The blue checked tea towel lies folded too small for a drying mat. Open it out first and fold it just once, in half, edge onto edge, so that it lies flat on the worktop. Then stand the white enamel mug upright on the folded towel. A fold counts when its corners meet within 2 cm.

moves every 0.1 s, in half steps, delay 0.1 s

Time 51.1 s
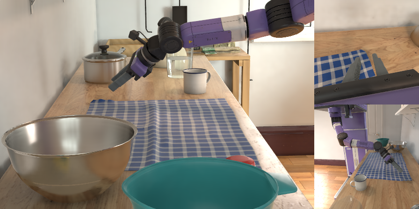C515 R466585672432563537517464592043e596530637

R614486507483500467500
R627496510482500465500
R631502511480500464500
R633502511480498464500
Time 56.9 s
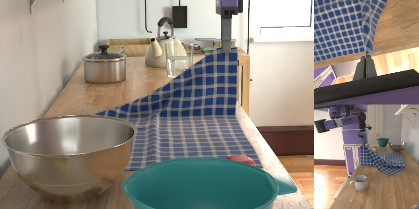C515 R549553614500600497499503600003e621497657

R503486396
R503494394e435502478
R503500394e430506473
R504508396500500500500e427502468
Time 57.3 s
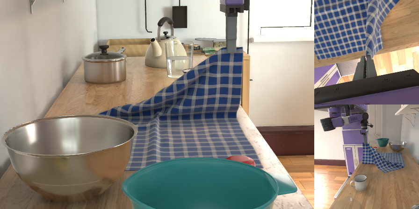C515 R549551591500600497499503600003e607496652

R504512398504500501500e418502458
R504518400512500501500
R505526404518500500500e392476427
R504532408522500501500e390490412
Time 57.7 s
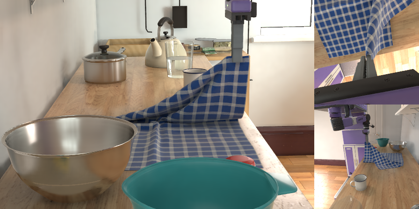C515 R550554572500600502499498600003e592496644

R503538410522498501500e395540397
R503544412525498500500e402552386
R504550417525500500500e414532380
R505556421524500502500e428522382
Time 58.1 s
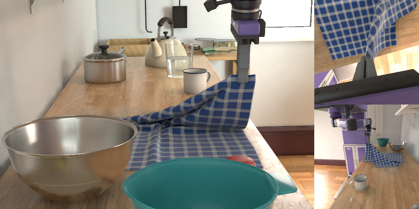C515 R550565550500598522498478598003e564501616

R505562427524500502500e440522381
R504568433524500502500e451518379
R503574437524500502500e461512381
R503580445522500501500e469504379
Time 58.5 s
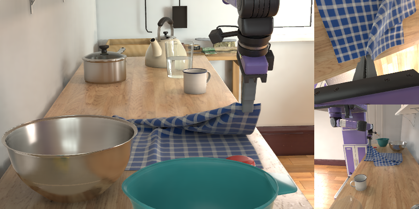C515 R550579535500592540498460592003e553505588

R504582456518498500500e478494386
R501568469514498501500e487490408
R501548480510500502500e496506439
R502524490e500510473
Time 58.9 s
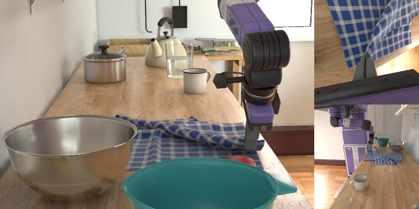C515 R550595527500586552498448586003e550504571

hold
hold
hold
hold
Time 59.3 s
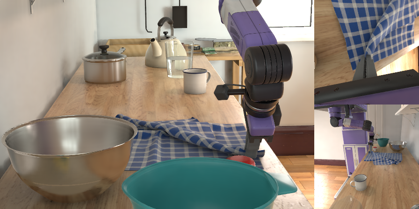C515 R550598526499585553499447585003e550506567

hold
R502498500500500500527
hold
hold
R502498499
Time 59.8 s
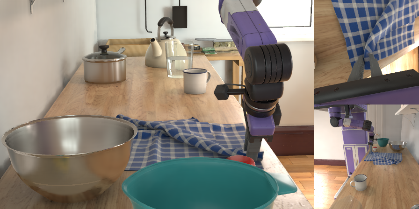C515 R550598526499585553499447585028e550506568

hold
hold
R501484496
R501460488e496474493
R502446482e496478491
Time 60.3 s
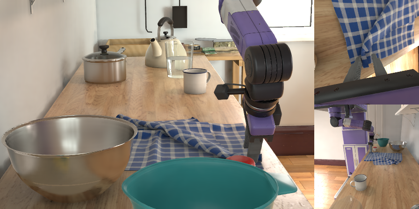C515 R550597526499585553499447585030e550505567

R502444482e499490498
R501458486
hold
hold
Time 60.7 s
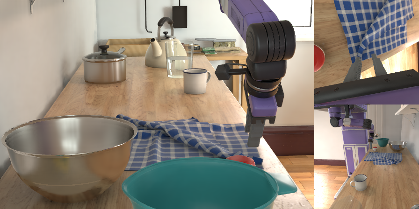C515 R550587522499585553499447585030e549501567

R502498500
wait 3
R502498500
hold
hold
R496490526495510505514e505518548
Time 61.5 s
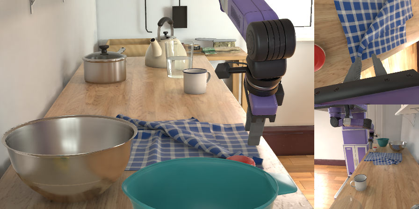C515 R550586522499585553499447585030e549501566

R489482555489520512500e512532594
R480486584486532517500e521522624
R474492599483540521500e532504639
R472498608480542522500
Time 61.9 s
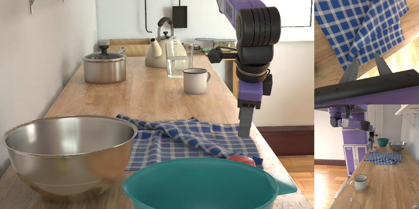C515 R547584535500589546519455587044e552505583

R472498608481544520500e555482641
R474500607479544518500e565480631
R474500607480544516500
R472498608480544514500e582486612
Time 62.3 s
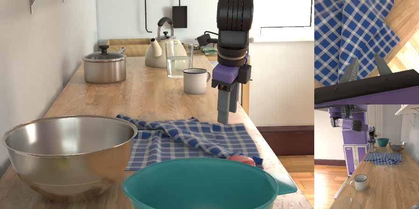C515 R540584562499596529556476579044e568502621

R474498607481544512500e585488599
R474498607481544510500e588498587
R472498606481544510500
R472500606481546510500
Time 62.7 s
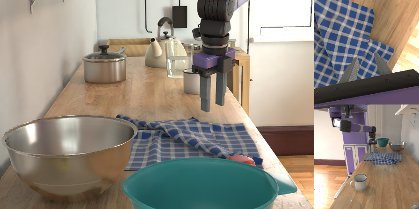C515 R533584586499599515581492558044e587502640

R473510603479546509500
R476538589482540506500
R483566572487532503500
R488568551491524502500
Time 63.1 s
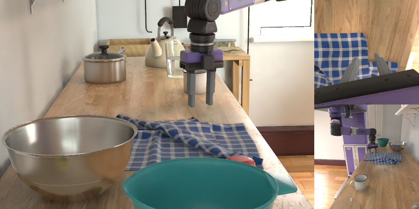C515 R528593605498600502595501531044e601509647

R493552531493516502500
R497528514
hold
hold
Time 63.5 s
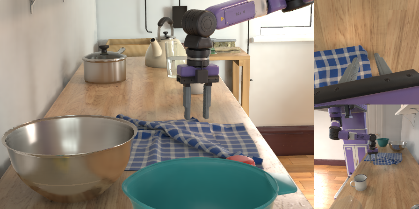C515 R527600610497600499597503524044e604514647

R502496499
hold
hold
R499506498
R497516497
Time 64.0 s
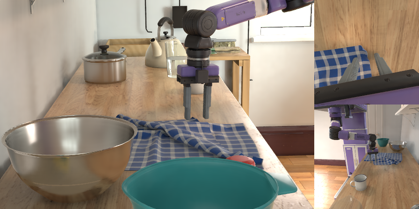C515 R527600610497600499597503524044e604514648

R497516497
R498508500
hold
hold
hold
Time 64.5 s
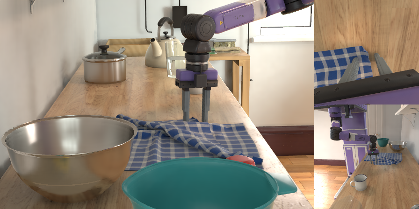C515 R526603610497600499597503524044e602516646

hold
R500500500
hold
R498500500500500502489
R492498498
R488500497500500502478
R489500495500500500500
R491500496500500500490
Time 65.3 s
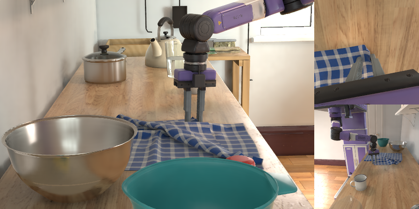C515 R524603609497600499597503524022e602516646

R489500495
R491500496500500500494
R491500496500500500494
R493504496
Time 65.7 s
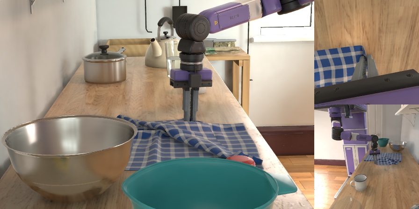C515 R522603609497600499597504524006e599516645

hold
hold
hold
R499482487
R495456476
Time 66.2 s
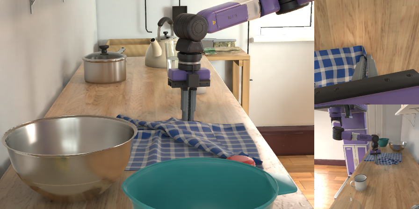C515 R520602608497600499597503524006e598515644

R489432462498494501495
R481420450495486503500
R475424441494478507500
R470434437492472508500
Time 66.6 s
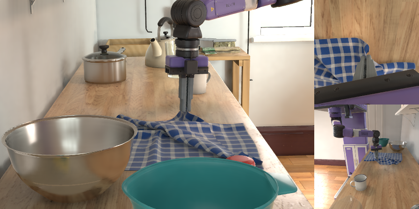C515 R517590601496600497596505529002e594510644

R468444437491468510500
R464450436491468512500
R463458433491468512500
R459464432492468515500
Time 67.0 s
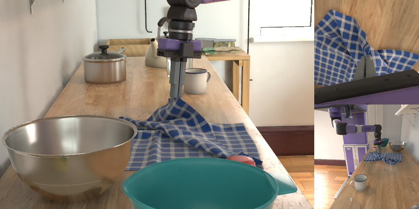C515 R509577586489599489584515551002e587505639

R453468431492468515500
R451474429492468515500
R449480428494468517500
R447486430494468517500
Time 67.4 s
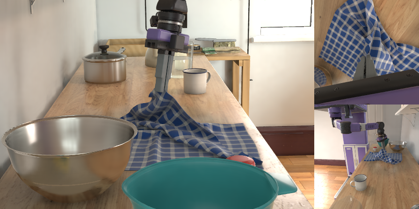C515 R498571571483596480567526569002e579505632

R445492431494470517500
R443498431495470519500
R442506433497470522500
R443510437497470520500
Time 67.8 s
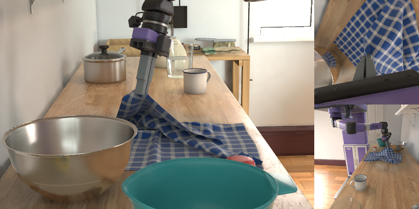C515 R485571556476593472545536581002e570507623

R443516439497470520500
R444522441497472522500
R445528448496472524500
R446534452498472524500
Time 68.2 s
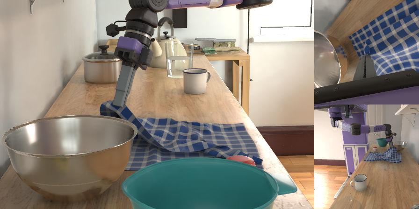C515 R473575543470588464521543588002e564513612

R445544454499474522500
R447552454499478520500
R448564461500484516500
R452570468500490510500
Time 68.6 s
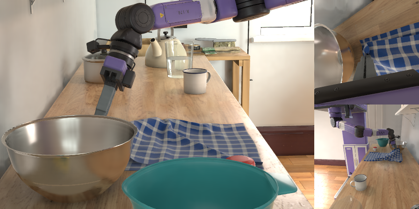C515 R461586533465583457497545589002e560520598

R464564479
R478548489
R491526496
R500506498501500502500
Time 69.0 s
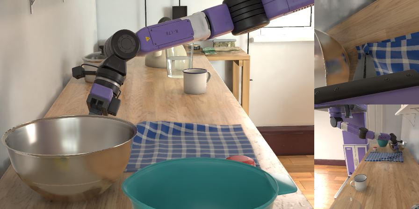C515 R454598529465582455493545589002e557524586

R502498500
hold
hold
hold
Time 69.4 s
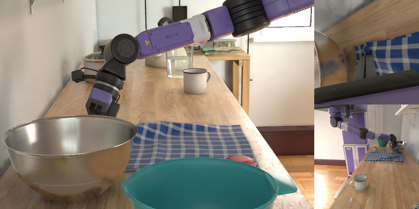C515 R453599528464582456493545589002e557524585

R501496496491498502500
R500496492482498506500
R498496489478498507500
R499492485480498506500
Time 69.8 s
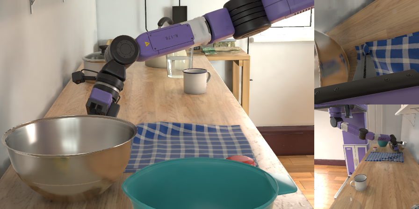C515 R453599527462577449491552585002e559528586

R498494483485498504500
R497494485491498504500
R500496490
hold
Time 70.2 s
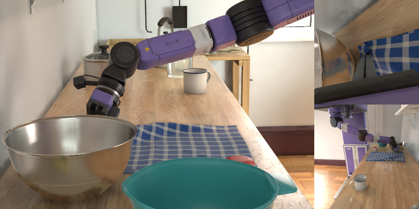C515 R452598524461571441488559580002e559530585

hold
hold
R502496499500500500524
hold
hold
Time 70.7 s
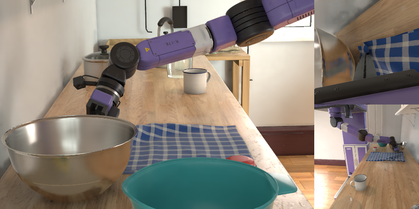C515 R452598524461571441488559580023e559530585

hold
R504496501
R508486508
R512474517
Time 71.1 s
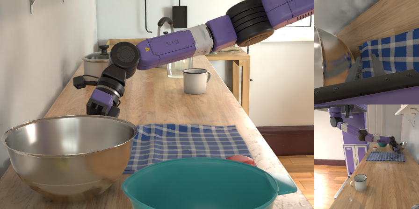C515 R453597525461571441488560580026e560530586

R517464525
R521460526
R517462523
R514472518
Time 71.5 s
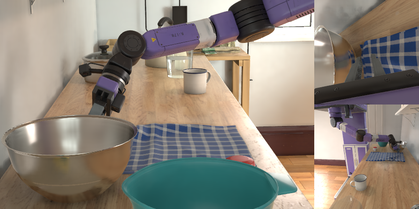C515 R456590530461571441488559580026e563528597

R508484508
hold
R502496499
hold
R505494503499502498500
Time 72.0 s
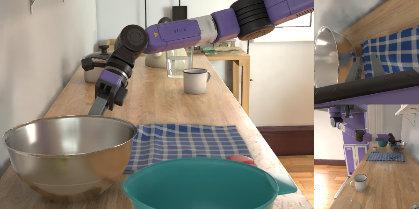C515 R457588531461571441488559580026e563528599

R521488517501512488500
R537480536502524476500
R555476554503534462500
R568478566505542454540
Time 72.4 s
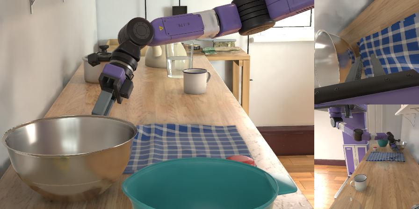C515 R464585538465578448512559580026e566523608

R573486571507548452540e518466552
R575494572509552455540
R575498572510552457540
R575500574512554460540
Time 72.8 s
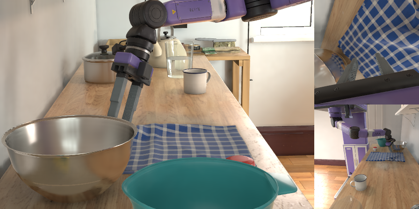C515 R478584552474589462553546571060e569518617

R575500574513556462540
R575500574517558465522
R577500574518558467500
R575504574519558472500
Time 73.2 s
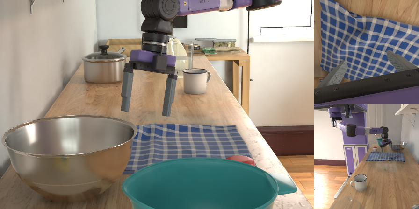C515 R495584570488598483590518539110e575510628

R568530566520556476500
R560556558519548480500
R544566541516534485500
R527558525510522492500
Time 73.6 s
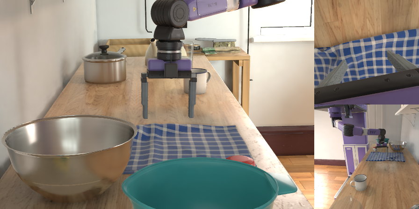C515 R508595583499600498600501506110e579512630

R514532510505510497500
R506508501
hold
hold
hold
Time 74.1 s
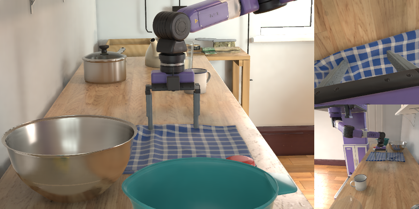C515 R509599584500600500600500502110e579514630

hold
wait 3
R502506499
R502516499
R502516499
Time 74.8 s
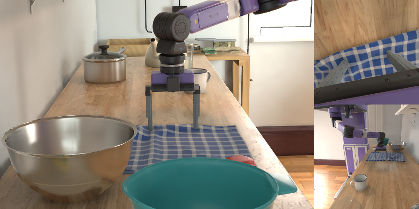C515 R509600584500600500600500502110e579514630

R502508499
R502502499
hold
hold
hold
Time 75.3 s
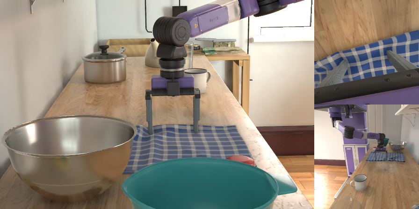C515 R509603584500600500600500502110e579516629

R502500500
hold
R502500499
hold
R504500507
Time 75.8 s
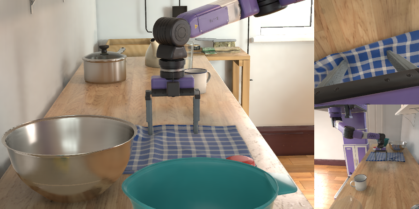C515 R509603584500600500600500502110e579516629

R508500518
R511500531
R514500545
R519502558
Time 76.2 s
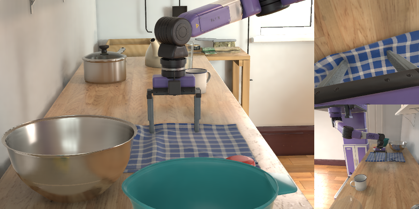C515 R510603590500600500600500502110e582515633

R521502567
R522502571
R521502573
R520502573
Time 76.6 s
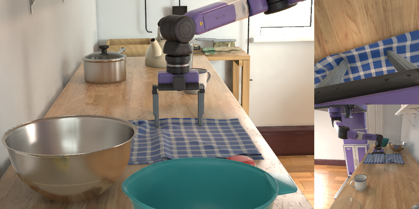C515 R514603605500600500600500502110e590514639

R520502571
R519502564
R518502554
R513502540
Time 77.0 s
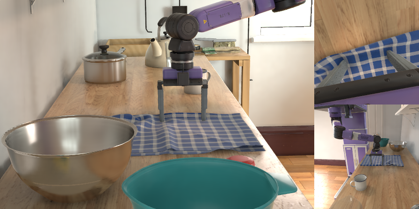C515 R517603617500600500600500502110e595514643

R509502529
R508502518
hold
R503502503
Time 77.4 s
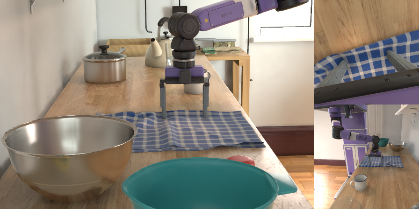C515 R519603622500600500600500502110e598513645

hold
R502500500500500500490
R496480493500494500490
R486452480502486500490
R469436460501472502460
